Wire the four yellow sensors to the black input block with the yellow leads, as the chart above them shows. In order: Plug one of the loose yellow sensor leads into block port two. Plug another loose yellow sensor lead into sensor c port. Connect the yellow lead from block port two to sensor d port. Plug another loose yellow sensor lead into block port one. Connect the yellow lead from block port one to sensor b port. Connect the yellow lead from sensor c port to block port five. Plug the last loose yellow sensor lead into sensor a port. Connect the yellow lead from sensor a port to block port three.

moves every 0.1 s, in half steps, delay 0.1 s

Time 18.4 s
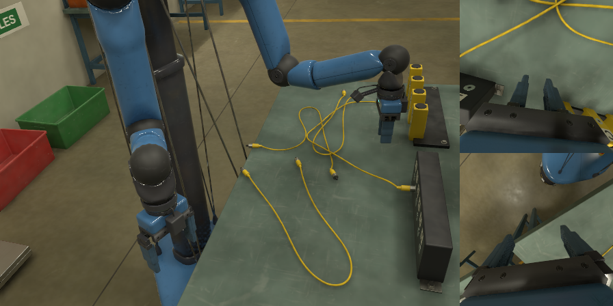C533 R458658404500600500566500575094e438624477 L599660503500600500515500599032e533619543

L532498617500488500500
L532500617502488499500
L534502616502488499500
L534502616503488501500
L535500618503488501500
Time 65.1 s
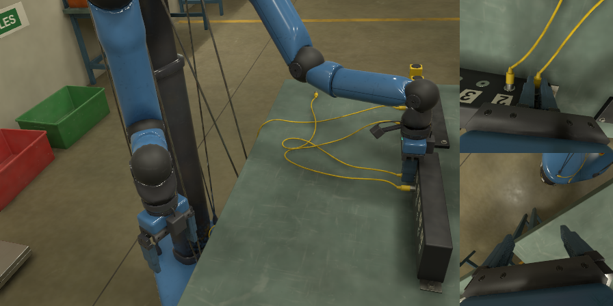C533 R458658404500600500566500575094e438624477 L601667462500600500530500595013e546607520

hold
hold
hold
hold
hold
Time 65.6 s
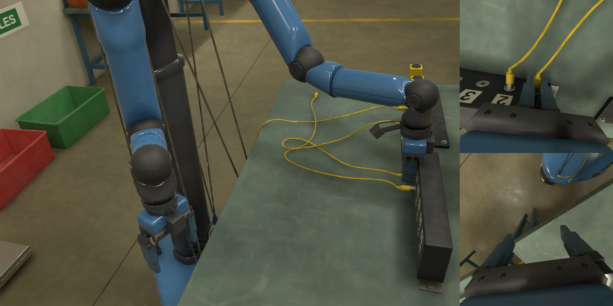C533 R458658404500600500566500575094e438624477 L601667462500600500530500595013e546607520

hold
hold
hold
hold
hold
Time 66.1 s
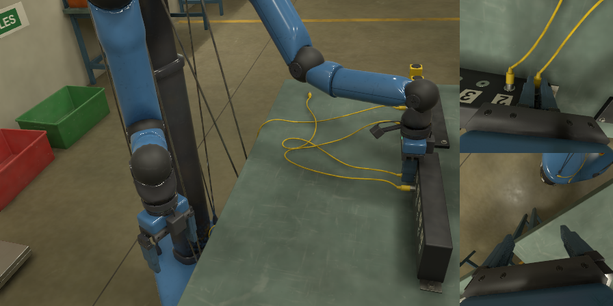C533 R458658404500600500566500575094e438624477 L601667462500600500530500595013e546607520

hold
hold
hold
hold
hold
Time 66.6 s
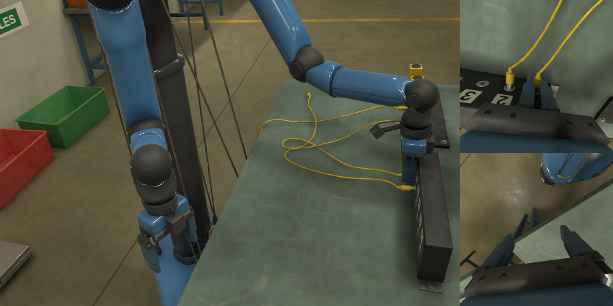C533 R458658404500600500566500575094e438624477 L601667462500600500530500595013e546607520

hold
hold
hold
hold
hold
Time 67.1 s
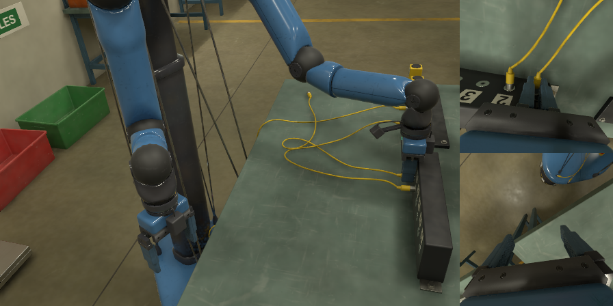C533 R458658404500600500566500575094e438624477 L601667462500600500530500595013e546607520

L495498503500500500518
hold
hold
L496498502
L498498501
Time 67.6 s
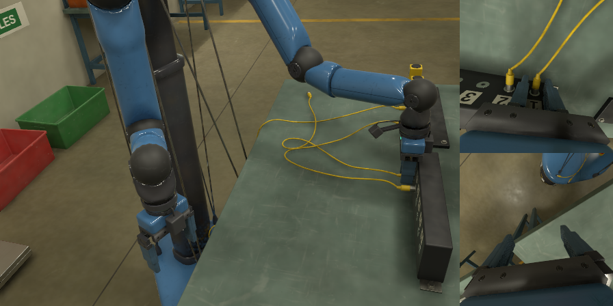C533 R458658404500600500566500575094e438624477 L601667462500600500530500595031e545607520

L500488500
L498474501
L485468505
L468470513501496502500
L456482529501490502500
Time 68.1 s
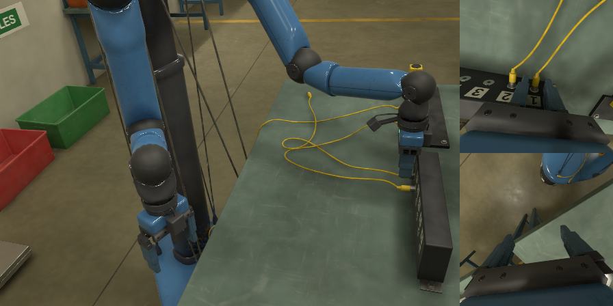C533 R458658404500600500566500575094e438624477 L597660464500600500529500596031e543609522

L452494549500486500500
L467502577500478500500
L491504599500472500500
L502502609501468502500
L505500610501464502500
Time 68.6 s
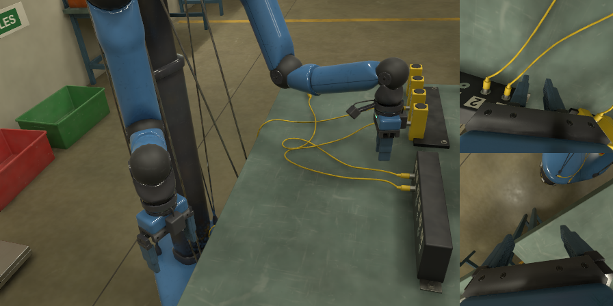C533 R458658404500600500566500575094e438624477 L591660486500600499507501600031e532618538

L505502610502462499500
L504502613502460499500
L499502613501458502500
L494502611501456502500
L491502610502454499500
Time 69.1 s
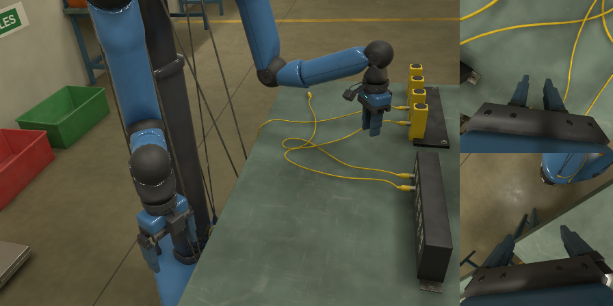C533 R458658404500600500566500575094e438624477 L591660516499600499468501595031e522623552

L488500611502454499500
L483500610503454501500
L478500609503454501500
L474502609502454499500
L469504609502454499500
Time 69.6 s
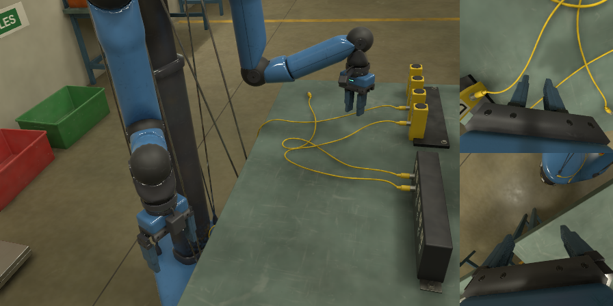C533 R458658404500600500566500575094e438624477 L586660544500600499434500575031e512624558

L466504608503456501500
L465504605503456501500
L462502604502456499500
L460500604500458500500
L459498607501462502500
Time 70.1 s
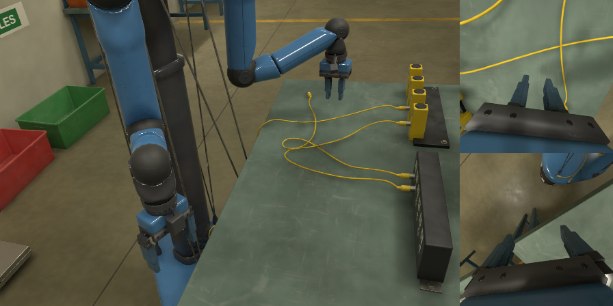C533 R458658404500600500566500575094e438624477 L575661576500600499407501537031e501623556

L459498612503464501500
L459498612503466501500
L460502604503472501500
L468512588503478501500
L475522569503484501500
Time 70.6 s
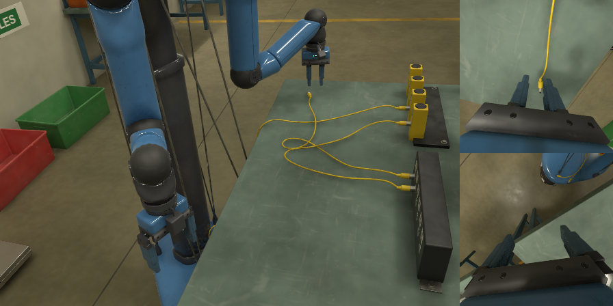C533 R458658404500600500566500575094e438624477 L565661602501600499401501511031e504624555

L484526543503492501500
L493524519503496501500
L499514507
hold
L500500500500500500500
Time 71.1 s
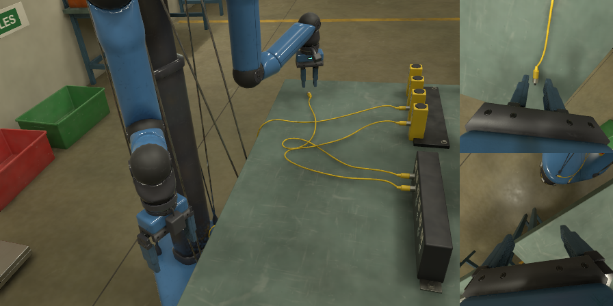C533 R458658404500600500566500575094e438624477 L562666610500600500400500504031e506624555

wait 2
L503510501500496500500
L503522501500492500500
L502536499500488500500
L502544499500486500500
L502538499
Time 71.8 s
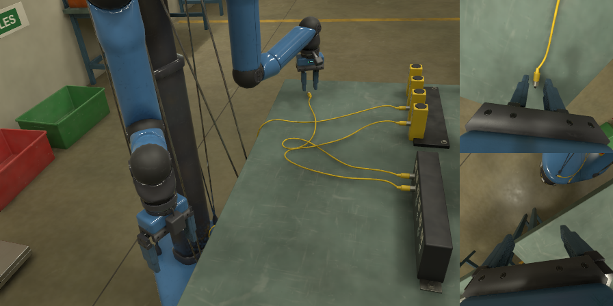C533 R458658404500600500566500575094e438624477 L563671610500600500400500499031e505624555

L500526500
L500512500
L500502500
L500500500
hold
L500500500500498500468
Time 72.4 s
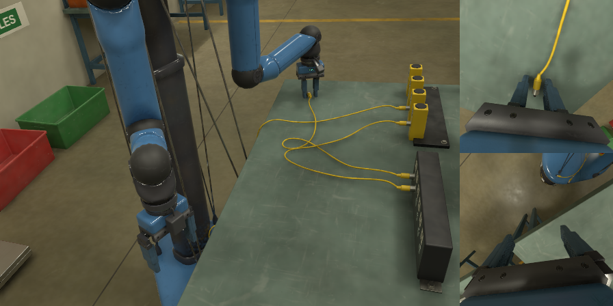C533 R458658404500600500566500575094e438624477 L563677610500600500400500495031e505624555

hold
L500500500500500500500
hold
hold
hold
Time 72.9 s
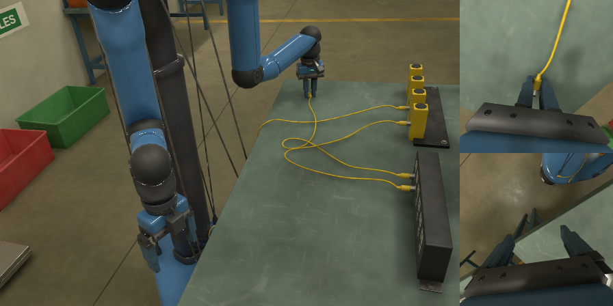C533 R458658404500600500566500575094e438624477 L563677610500600500400500495014e505624555

L500496500
L500486500
L502472499500502500500
L507452497500510500500
L515434491500522500500
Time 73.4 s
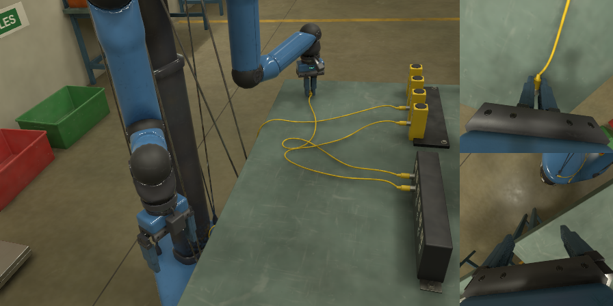C533 R458658404500600500566500575094e438624477 L563673609500600500400500496013e505624555

L532438479500536500500
L552454469498548501500
L566474463498558501500
L575492457500566500500
L575498457500570500500
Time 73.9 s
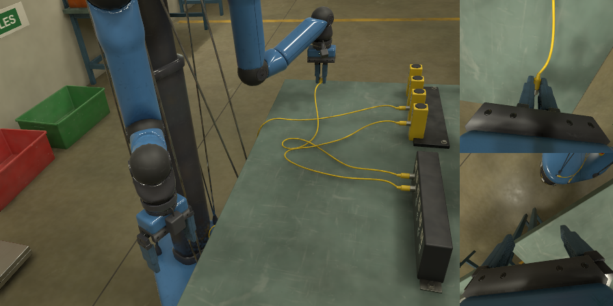C533 R458658404500600500566500575094e438624477 L576660601500600500408500539013e513624561

L571498458497570499500
L567498458497570499500
L565498459499572498500
L567496460499572498500
L570496461500572500500
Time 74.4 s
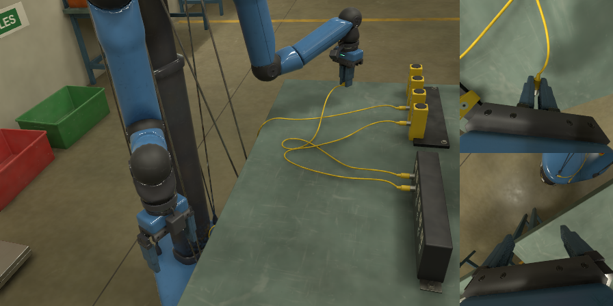C533 R458658404500600500566500575094e438624477 L596660590500600500454500589013e525622564

L574500461500570500500
L577506462499566498500
L580514463499560498500
L580520463500552500500
L570522470500538500500
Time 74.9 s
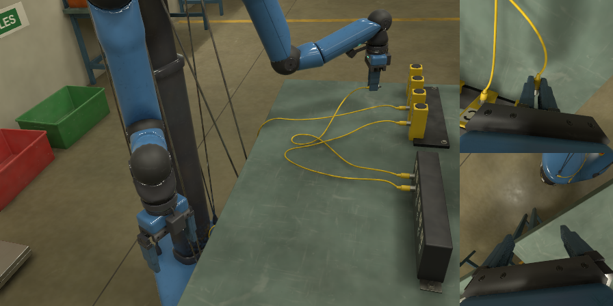C533 R458658404500600500566500575094e438624477 L615661580499600500511500599013e538619564

L557522480499522498500
L542514487
L529506491
L514500496
hold
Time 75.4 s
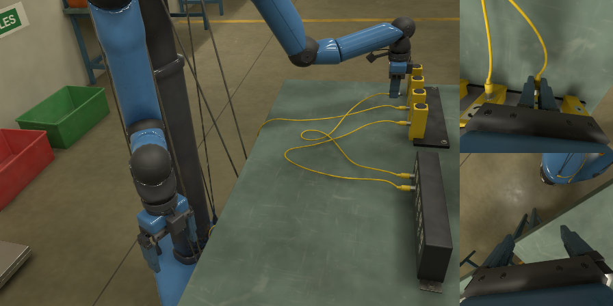C533 R458658404500600500566500575094e438624477 L629666574499600500530500595013e550614564

hold
L500500500
hold
L507500506
L514500511
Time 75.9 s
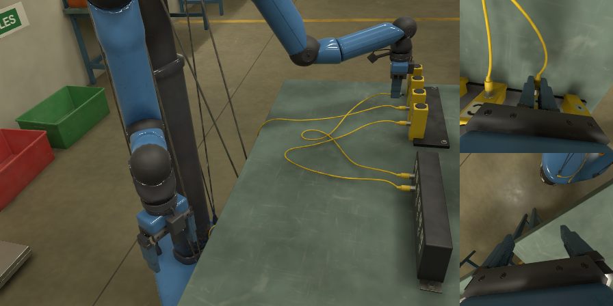C533 R458658404500600500566500575094e438624477 L630666574500600500530500595013e551613564

L515500508
L515500504
L513500500
L513498499
L509500500
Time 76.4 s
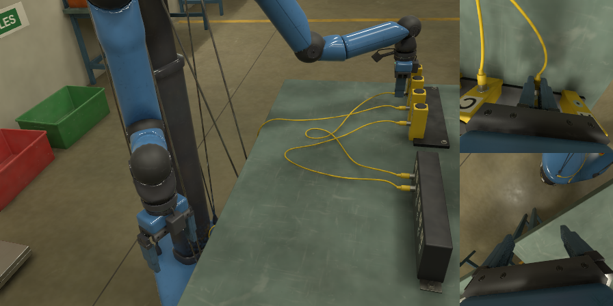C533 R458658404500600500566500575094e438624477 L634666575500600500530500595013e555611565

L506502504
L505504502
L502504495
L500500491
L500496491
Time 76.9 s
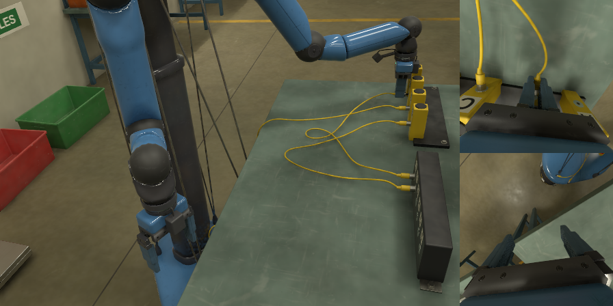C533 R458658404500600500566500575094e438624477 L634667575499600500530500596013e555611565

L503492497
L505492502
L507496501499502498500
L513500499
L517500494
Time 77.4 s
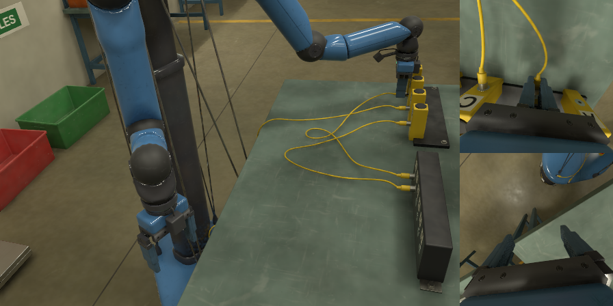C533 R458658404500600500566500575094e438624477 L635667575499600500530500595013e556611565

L523498494
L525498493
hold
L509500500
L497500503
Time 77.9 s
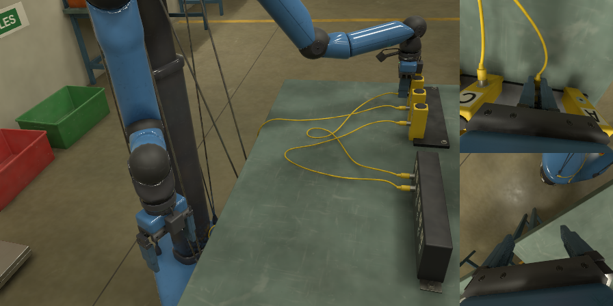C533 R458658404500600500566500575094e438624477 L636667574498600500530500595013e558609565

L495500503
hold
hold
hold
L496498502500500500519
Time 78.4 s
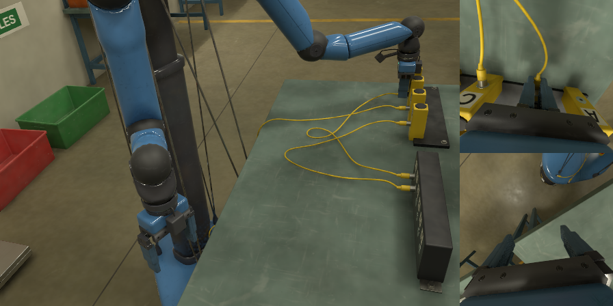C533 R458658404500600500566500575094e438624477 L636667574500600500530500595013e557610564

hold
L496498502
hold
hold
hold
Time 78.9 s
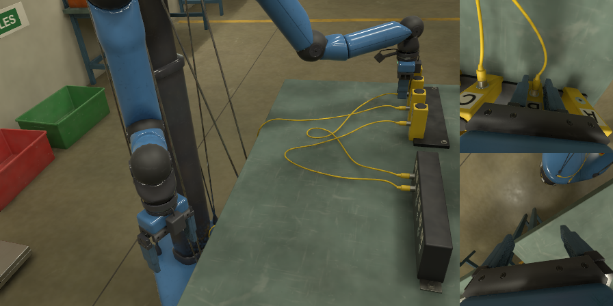C533 R458658404500600500566500575094e438624477 L636667574500600500530500595032e556610565

L500494500
L499480498
L489468501
L469468504
L442478507
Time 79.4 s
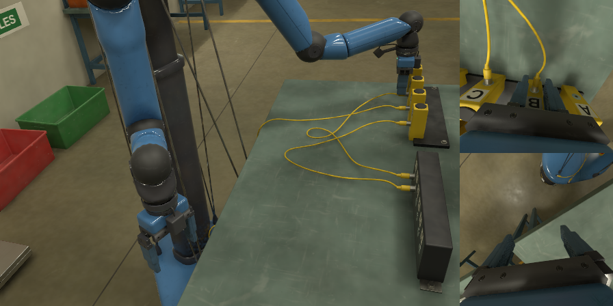C533 R458658404500600500566500575094e438624477 L633661575500600500530500595032e554612564

L412490510
L392498515
L385498518
L391496517
L407498514
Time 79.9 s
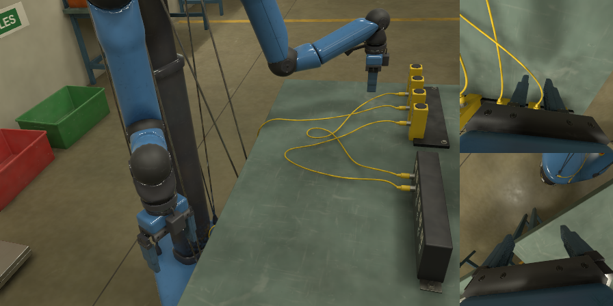C533 R458658404500600500566500575094e438624477 L608659578501600500530500595032e534620563

L429500509
L453502504
L475502503
L490500502
L498500501502500499500
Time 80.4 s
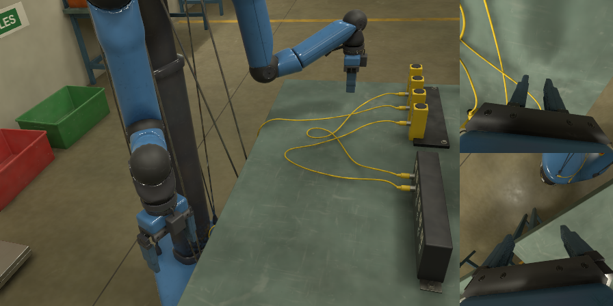C533 R458658404500600500566500575094e438624477 L593659580501600500530500595032e519623561

hold
hold
B499500502
B498501509
B496501521
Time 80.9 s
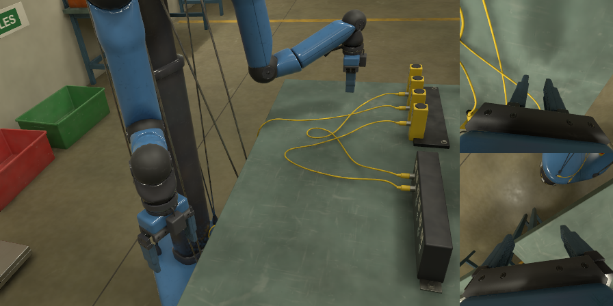C533 R459658404500600500565500576094e438624477 L592659582501600501529499596032e518623562

B494501532
B492501542
B491502551
B489502559
B488502566
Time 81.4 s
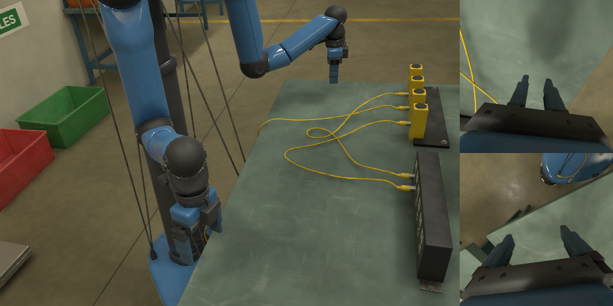C533 R476658409500600500553500585094e443624478 L581659605501600501514499599032e512623572

B487501571
B486501575
B486502576
B486502575
B487502573
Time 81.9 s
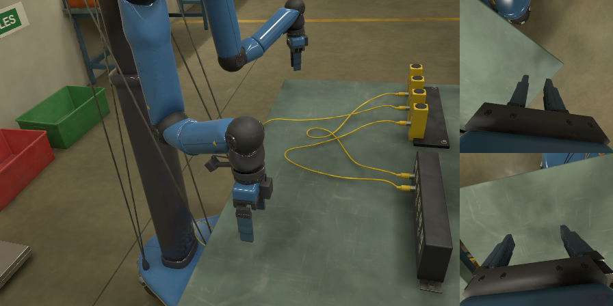C533 R504658424500600500527500596094e453624481 L550659642501600501486499599032e493623590

B487502570
B488502565
B490501557
B492501548
B493501539
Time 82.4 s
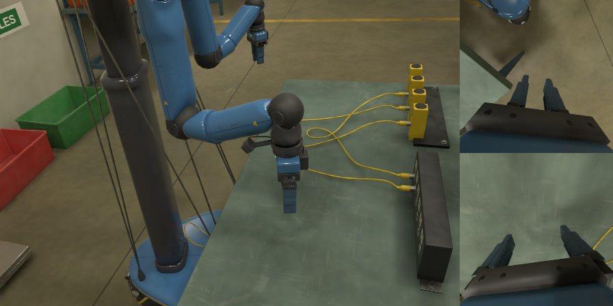C533 R525658444500600500503500600094e462624486 L515659666500600501462499593032e472623602

B494501529
B497501517
hold
hold
hold
